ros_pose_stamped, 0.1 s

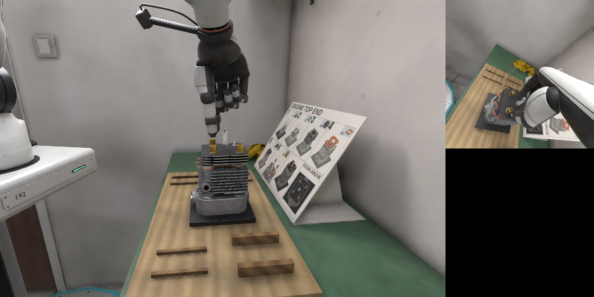R 567 116 1044, 1 0 -100, -5 100 0, 15, tips 21 40 176, 21 92 178, 9 62 106, -14 57 94, -30 55 85. Base. Camera 686 -410 1144, -18 94 -28, 98 18 -1
pose: {position: {x: 0.5672, y: 0.1157, z: 1.0444}, orientation: {x: -0.023, y: 1.000, z: 0.001, w: 0.006}}
gripper: {position: 0.0153}
thumb: {thumb_x: 0.0208, thumb_y: 0.0402, thumb_z: 0.1762}
index: {index_x: 0.0214, index_y: 0.0915, index_z: 0.1780}
middle: {middle_x: 0.0089, middle_y: 0.0621, middle_z: 0.1056}
ring: {ring_x: -0.0137, ring_y: 0.0571, ring_z: 0.0937}
little: {little_x: -0.0299, little_y: 0.0555, little_z: 0.0848}
base: {forward: 0.0000, left: 0.0000, turn_left: 0.000}

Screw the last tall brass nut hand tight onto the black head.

pose: {position: {x: 0.5710, y: 0.1543, z: 1.0668}, orientation: {x: -0.158, y: 0.987, z: 0.000, w: 0.000}}
gripper: {position: 0.0160}
thumb: {thumb_x: 0.0209, thumb_y: 0.0399, thumb_z: 0.1761}
index: {index_x: 0.0209, index_y: 0.0926, index_z: 0.1780}
middle: {middle_x: 0.0086, middle_y: 0.0615, middle_z: 0.1053}
ring: {ring_x: -0.0138, ring_y: 0.0573, ring_z: 0.0937}
little: {little_x: -0.0301, little_y: 0.0561, little_z: 0.0839}
